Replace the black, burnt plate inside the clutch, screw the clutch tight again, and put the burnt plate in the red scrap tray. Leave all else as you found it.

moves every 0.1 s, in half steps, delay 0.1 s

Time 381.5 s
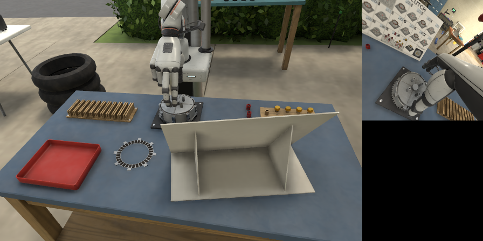C540 R488624452500600500481500402137t521485675i534649677m509649678r486557594l470556584e485515579

R522496490500504500500t500515501i500489501m500488500
R539498483500510500500t500514501i500488501m500488500
R556500473500518500500t500512500i500489500m500489500
R572502470500524500500t500512500i500490500m500488500
R584504463500530500500t500512500i500490500m500488500
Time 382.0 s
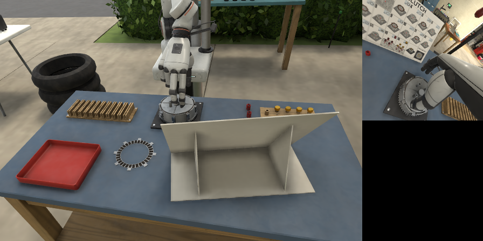C540 R498624447500600500470500405107t521504677i533632678m509632678r486557594l470556584e485515573

R589510460500532500500t500512500i500490500m500488500
R592514459499532502500t500510500i500490500m500488500
R592516459498532499500t500509500i500490500m500488500
R592518459498532499500t500509500i500489500m500488500
R591520461500532500500t500509500i500489500m500488500
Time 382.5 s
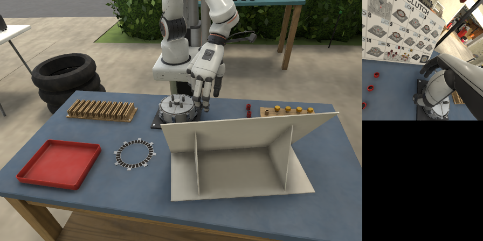C540 R523627435500600500442500418071t521521677i533615678m509611678r486557594l470556584e495518552

R591518461500532500500t500509500i500488500m500488500
R592518459498532499500t500509500i500487500m500488500
R588518460498532499500t500510500i500487500m500488500
R579522466501526498500t500510500i500492500m500495500
R568524470501516498500t500509500i500493500m500496500
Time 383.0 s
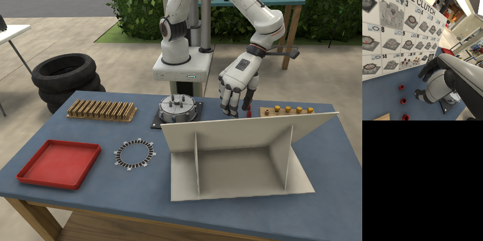C540 R547632424499600500420499440036t521536677i534595679m509592678r486557594l470556584e514532530

R546526479499508498500t500503499i500496499m500496499
R522530490t500501500m500499500
R504524499t500501500i500499500
R498510501
hold
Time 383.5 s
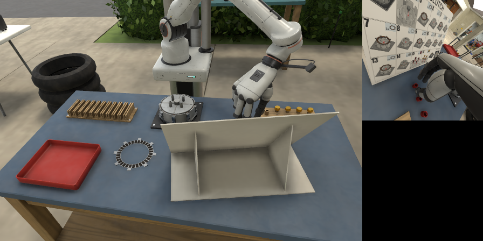C540 R556640420500600500417500445026t521542677i534590678m509590678r486557594l470556584e523542521

R497496503500500500500
hold
hold
R498512501
R498524499
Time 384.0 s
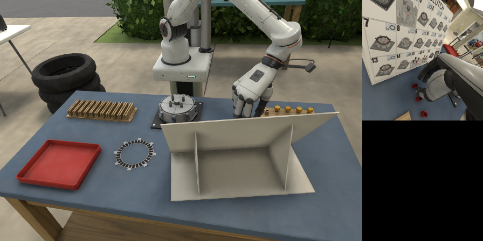C540 R556640420500600500417500445026t522543677i534589678m509590678r486557594l470556584e523542521

R498530499
R498528501
R497528503
R499526502
R499514502
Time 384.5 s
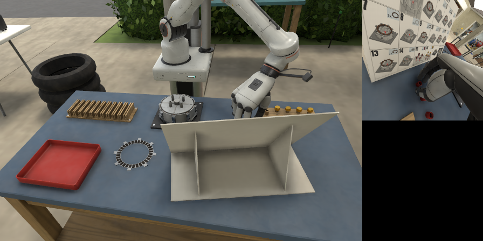C540 R556649419500600500417500445026t522543677i534589678m509590678r486557594l470556584e524544519

hold
hold
Rt500503500i500496500m500497500
Rt500505500i500494500m500495500
Rt500505500i500494500m500495500
Rt500505500i500494500m500495500
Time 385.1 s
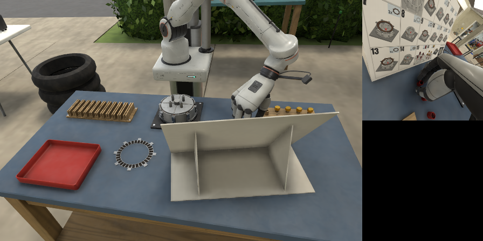C540 R556650419500600500417500445020t522546677i534586678m509587678r486557594l470556584e524545519

Rt500505500i500494500m500495500
Rt500505500i500493500m500495500
Rt499500500i500498500m500498500
Rt500505498i499497498m500498498r500500499
Rt501511496i499495497m500496497r500500496l500500497
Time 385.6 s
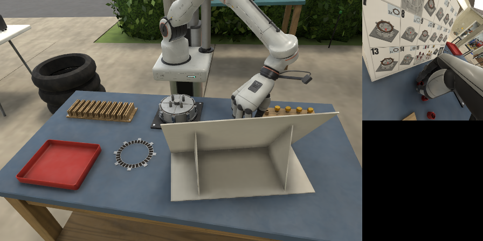C540 R556650419500600500417500445010t521549677i534579679m509581679r486557594l470556584e524545519

Rt502514495i499494497m500495497l501500496
Rt502513496r500500496l501501496
Rr500500496l501501496
Rt502511497i498493498r500500496
Rr500501496l500501497
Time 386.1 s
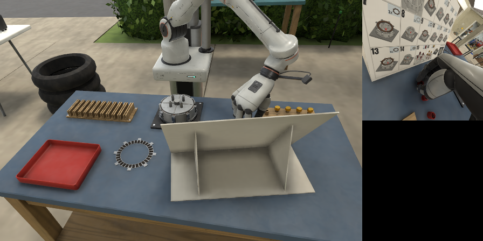C540 R556650419500600500417500445007t521552676i534579678m509581677r486557588l470557579e524545519

Rr499501496l500501497
hold
Rr499501496l500501497
hold
hold
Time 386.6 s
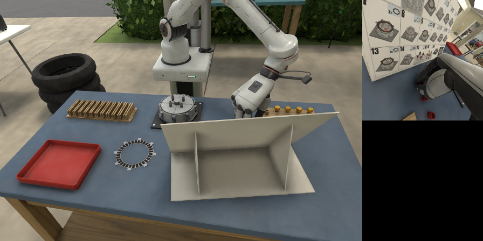C540 R556650419500600500417500445007t521552676i534579678m509581677r486558582l469558574e524545519

R498478501r500502499l500501499
R497456503
R488436507
R473432513r500502499
R443440522
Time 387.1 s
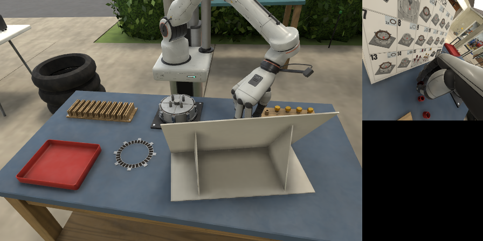C540 R555642420500600500417500445007t521552676i534579678m509581677r486560580l469560573e522542521

R419450534
R405460538
R405464538
R404468540
R402466541
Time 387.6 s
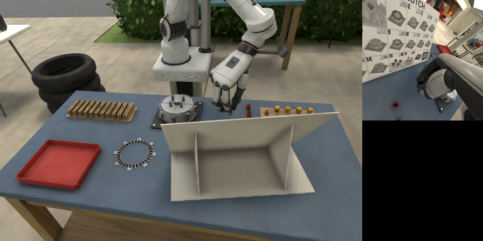C540 R535630428501600500417500444007t521552676i534579678m509581677r486561579l469560572e509528533

R402470539
R402474539
R402482541
R405488538
R414496534
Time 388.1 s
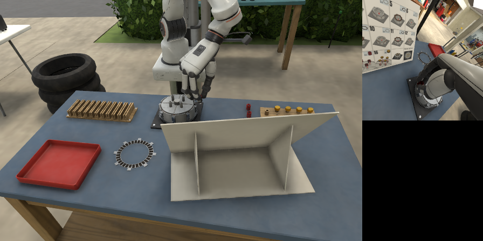C540 R509623439501600500417500444007t521552676i534579678m509581677r486561579l469560572e495519550

R428504530
R454518519
R479526508
R493520502
hold
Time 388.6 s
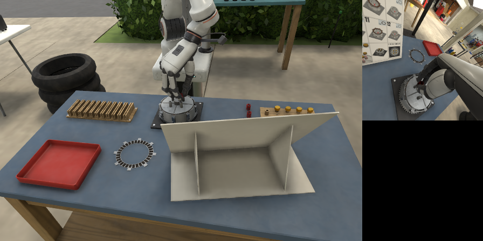C540 R493626445500600500417500444007t522552676i534579678m509581677r486561579l469560572e490517557

hold
hold
hold
R499500502
R499504502
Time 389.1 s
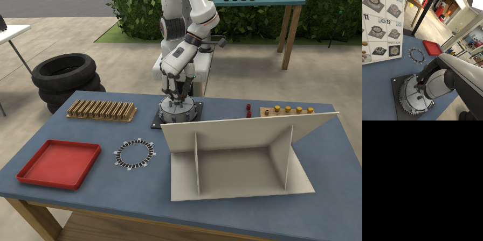C540 R493627445500600500417500445007t522552676i534579678m509581677r486561579l469560572e490517557

R499508502
R499508502
R498508501
R498508501
R499496502
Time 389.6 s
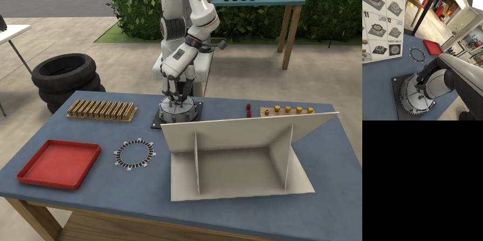C540 R493629445500600500417500445007t521552676i534579678m509581677r486561579l469560572e490517556

R499490502
hold
hold
hold
Rt503511496i498492497
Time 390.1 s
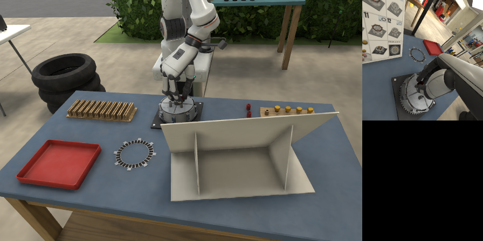C540 R493628445500600500417500445007t522552676i534579678m509581677r486561579l469560572e490517556

R498498499
hold
R498500499
R500500500
R501500502
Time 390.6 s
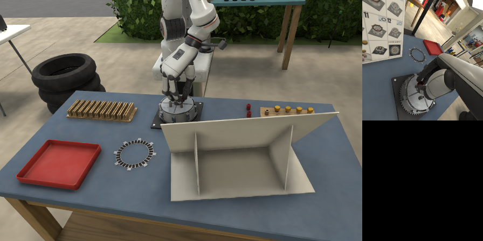C540 R493628445500600500417500445007t522551676i534579678m509581677r486561579l469560572e490517555

R501498504
R500498506
R498498506
R496500505
R495500503
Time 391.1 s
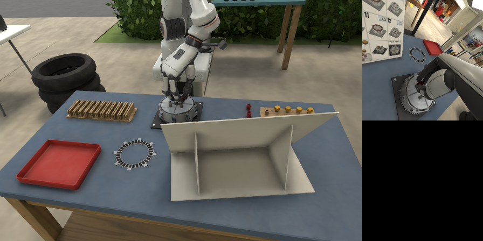C540 R493628446500600500417500445007t522552676i534579678m509581677r486561579l469560572e490517556

R496500501
R496500499
hold
R499498498
R502498499
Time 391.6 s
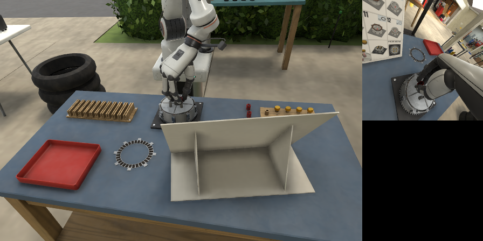C540 R493629445500600500417500445007t522551676i534579678m509580677r486561579l469560572e490517555

hold
R501500502
R499500504
hold
R497498503
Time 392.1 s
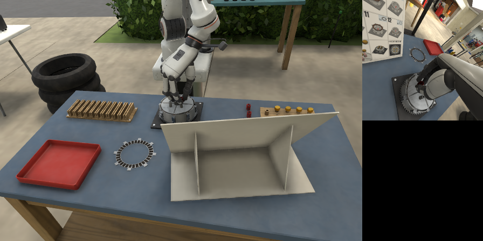C540 R493629445500600500417500445007t522551676i534579678m509580677r486561579l469560572e490517555

hold
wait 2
R499502502
R499506502
R499508502
R498510501
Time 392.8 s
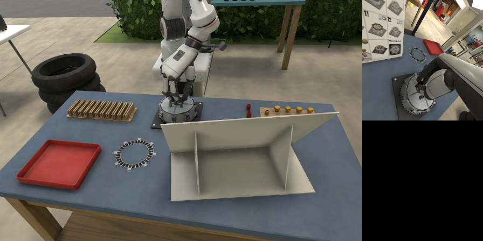C540 R493630445500600500417500445007t522551676i534579678m509580677r486561579l469560572e490517555

R498510501
R498510501
R499510502
R499510502
R499508502
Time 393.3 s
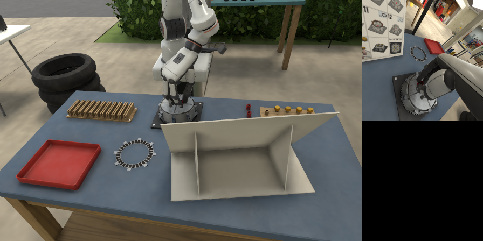C540 R493633445500600500417500445007t522551676i534579678m509580677r486561579l469560572e491517554

R498508501
R498506501
hold
hold
Rt501506499i499496499m500498500
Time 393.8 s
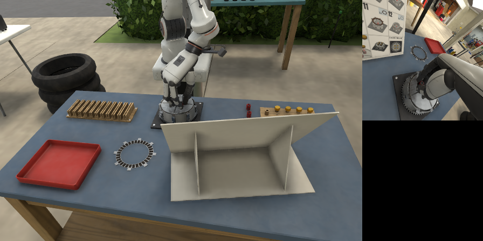C540 R493635445500600500417500445007t522551676i534579678m509580677r486561579l469560572e491518553

R499500502t499500500i500499500m500499500
Rt500499500i500501500m500501500
Rt500499500i500502500m500502500
Rt500498500i500503500m500503500
Rt500498500i500503500m500503500
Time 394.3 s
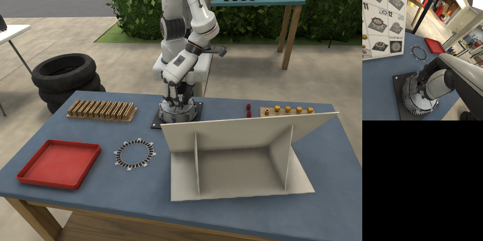C540 R493635445500600500417500445011t522549676i534580678m509582677r486561579l469560572e491518553

Rt500495500i500507500m500505500r500498505l501497503
Rt500497500l500498504
Rr500497509l501497508
Ri499501500r500499506l501499505
R498494501r500500505
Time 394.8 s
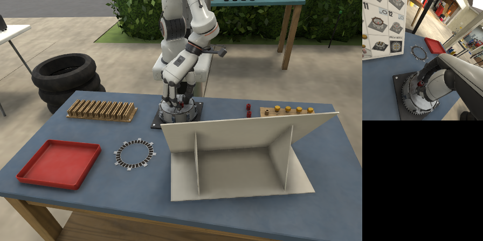C540 R493635445500600500417500445022t521545676i534588678m509587677r486559586l469557578e491518553

R498484501r500500503l500500502
R499474502r500500503l500500502
R499472502r500500503l500500502
R499472502t500499501i500502500m500502501r500499502l501500502
R502464501
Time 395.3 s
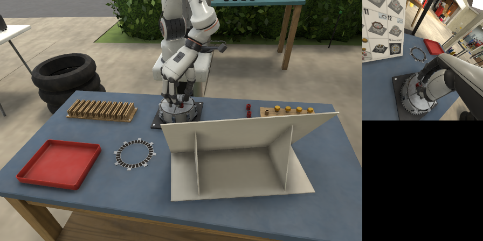C540 R493630445500600500417500445022t521545676i533588678m509587677r486558592l469556582e491517555

R517464499t500499500m500502500l501499502
R542476494
R566490489
R586498485
R593506484
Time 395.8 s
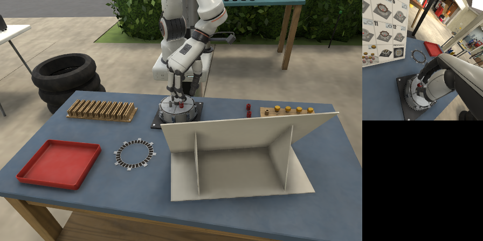C540 R502624444500600500417500445025t521544677i533590678m509590678r486557594l470555585e492517554

R593512484
R595514483
R593518482
R595520483
R593520484
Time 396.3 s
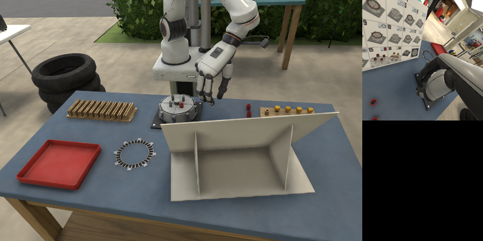C540 R528627438499600500417499445025t521543677i533590678m509590678r486557594l470555585e503523542

R593520484
R586520485
R579522487
R566524489
R544528493
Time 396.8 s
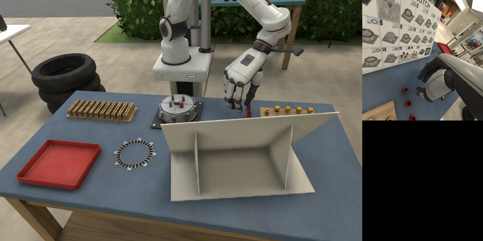C540 R552633433499600501417499445026t521543677i533590678m509590678r486557594l470555585e517532532

R520530498
R504524501
R498510501
hold
hold
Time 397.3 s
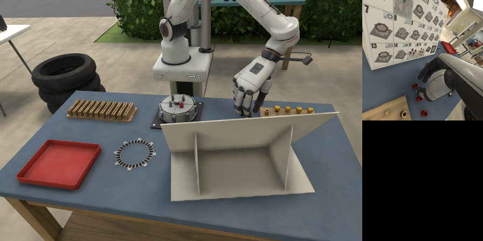C540 R559640432500600501417500445026t521543677i533590678m509590678r486557594l470555585e522537528

hold
R498512501
R498524501
R498530501
R499528502
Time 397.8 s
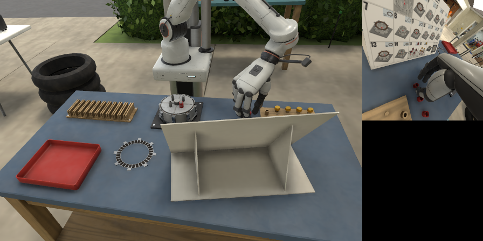C540 R558643432500600500417500445026t521543677i533590678m509590678r486557594l470555585e522537527

R499530502
R498526501
R498514501
hold
hold
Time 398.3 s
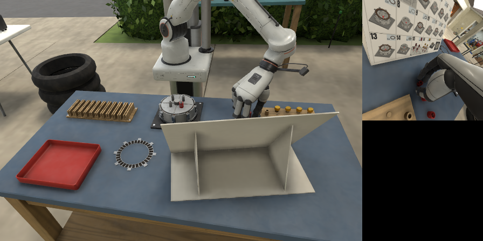C540 R558650432500600500417500445026t521543677i533590678m509590678r486557594l470555585e524539526

Rt500503500i500496500m500497500
Rt500505500i500494500m500495500
Ri500494500m500495500
Rt500504500i500494500m500495500
Rt500504500i500494500m500495500
Rt500504500i500494499m500495500
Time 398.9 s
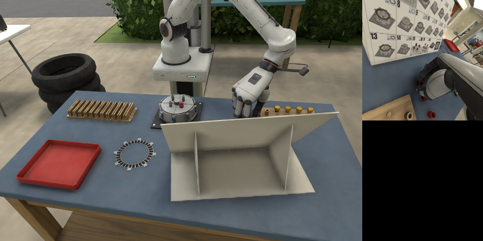C540 R558650432500600500417500445014t521549677i533583678m509584678r486557594l470555585e524539526

Rt500499500i500498499m500495500
Rt500504499i500497499m500499499l500500499
Rt501509497i499496499m500498498r500500497l500501497
Rt501511497i499495499r500500496l501500496
Rr500500496l501501496
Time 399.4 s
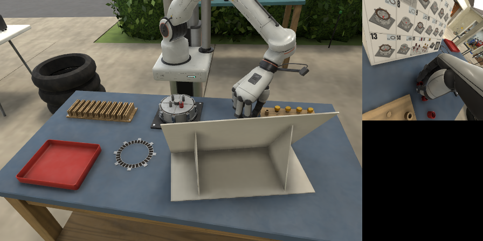C540 R559650432500600500417500445009t521550677i534579678m509580678r486557593l470555583e524539526

Ri499494498m499496499r500500496l501501496
Rr500500496l501501496
R499494502r499501496l500501497
R499480502r499501496l500501497
R497460503
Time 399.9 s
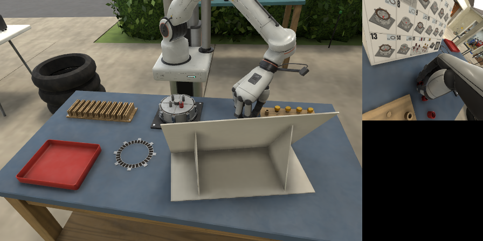C540 R559649432500600500417500445008t521551676i534579678m508580678r486557585l470557577e524539526

R486442506r500501496l500501497
R472434510
R444442518
R418454529t502510497i498494498m500497498r500502499l500501499
R404466533m500496498
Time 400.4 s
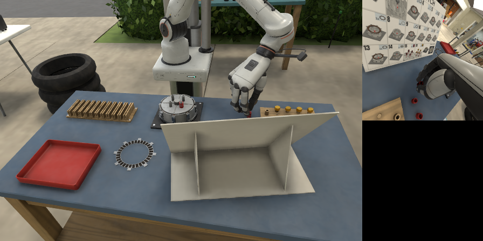C540 R552636434500600500417500445008t521551676i534579678m508580678r486558581l469559573e517532532

R402472535t502512497i498493498r499502499
R400474534r499502499
R402472535i498492497
R402472535m500495498
R402474535
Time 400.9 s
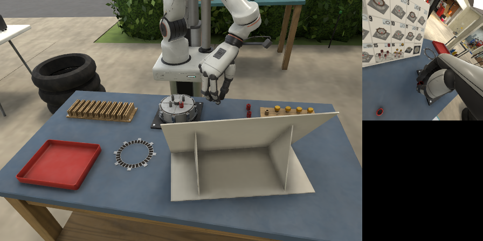C540 R526628443501600500417501444007t521551676i534579679m509580678r485561580l469560573e501521546

R399476536
R400478534
R402484533
R404490533
R411498531
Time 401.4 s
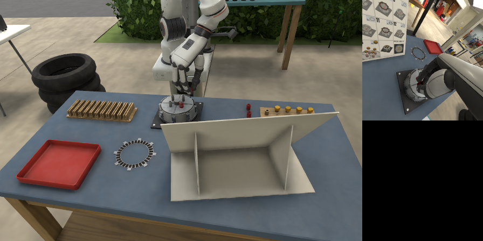C540 R500622453501600500417501444007t521551677i534579678m509580678r485561580l469560573e489516563

R430506525
R455518516
R481526507
R494520500
R498506499
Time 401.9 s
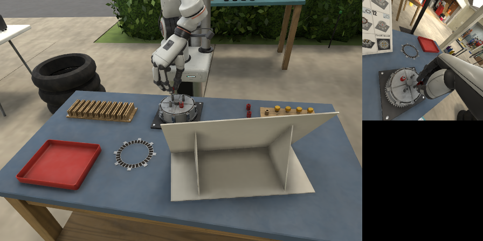C540 R484626459501600500417500444007t521551677i534579678m509580678r485561580l469560573e485515571

hold
R499498502
hold
R499500502
R499502502
R499506502
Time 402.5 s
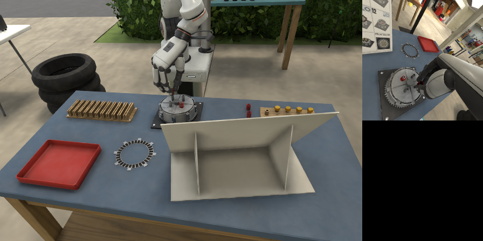C540 R484627458500600500417500445007t521551677i534579678m509580678r485561580l469560573e486515570

R500508500
R500510500
R499498502
R498496501
hold
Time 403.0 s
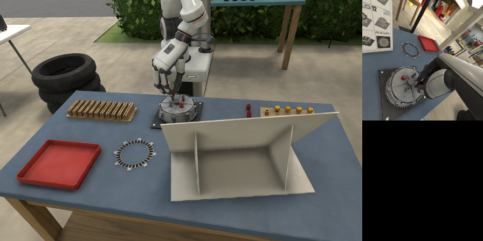C540 R484628458500600500417500445007t521551677i534579678m509580678r485561580l469560573e486515569

hold
hold
hold
Rt503512496m500496498
hold
R498500499
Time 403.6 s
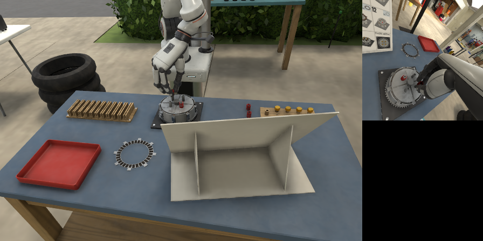C540 R484628458500600500417500445007t521551676i534579678m509580678r485561580l469560573e486515569

R501500498
R502500501
R501500502
R501500504
R498500506
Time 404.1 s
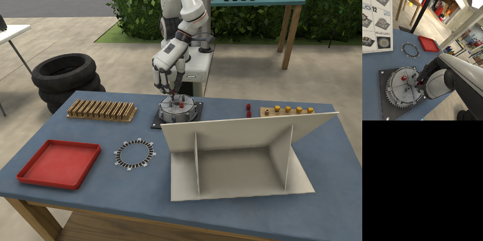C540 R485628458500600500417500445007t521551676i534579678m509580677r485561580l469560573e486515569

hold
R495500503
hold
R496498501
R496498499
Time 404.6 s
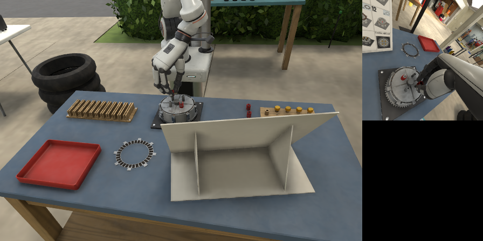C540 R484628459500600500417500445007t522551676i534579678m509580677r485561580l469560573e486515569

R499500498
R501500496
R502500499
hold
R499500504
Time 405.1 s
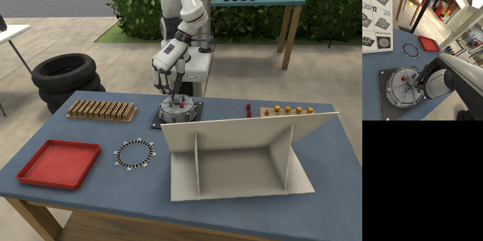C540 R484628458500600500417500445007t522551676i534579678m509580677r485561580l469560573e486515568

hold
R497500503
hold
hold
R499498502
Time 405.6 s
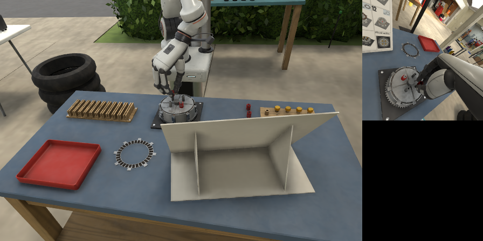C540 R484629458500600500417500445007t522551676i534579678m509580677r485561580l469560573e486515569

hold
R499502502
R499508502
R499510502
R498508501
R498508501
R498510501
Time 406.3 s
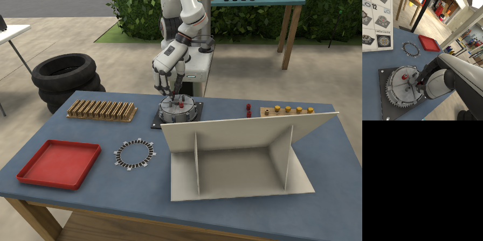C540 R484631458500600500417500445007t522551676i534579678m509580677r485561580l469560573e486515568

R499510502
R499508502
R499508502
R498508499
R498510501
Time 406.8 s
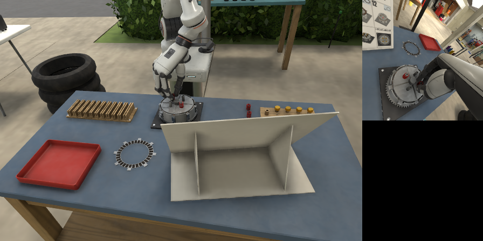C540 R484633458500600500417500445007t522551676i534579678m509580677r485561580l469560573e486515566

R499508502
R499498502
hold
hold
hold
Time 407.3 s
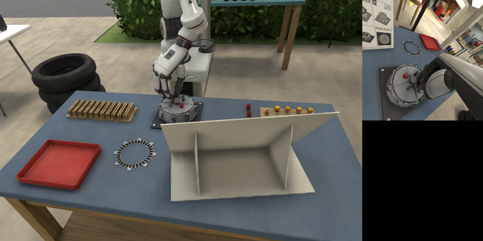C540 R484634458500600500417500445007t522551676i534579678m509580677r485561580l469560573e487516566

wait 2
Rt501511497m500497499
Rt500505499i499497499m500499500
Rt500499500i500501500m500500499
Rm500501500
Rt501499500i500502500m500502500
